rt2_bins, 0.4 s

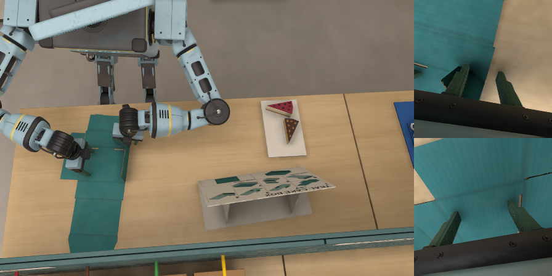R 488 -67 756, 0 21 -98, -100 1 0, 85. L 395 76 764, -1 -18 -98, 2 98 -18, 49. Base. Camera 904 338 2090, -37 4 -93, -2 100 5

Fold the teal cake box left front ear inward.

0 128 128 128 128 128 128 58 134 124 127 140 128 128 140 128 128 128
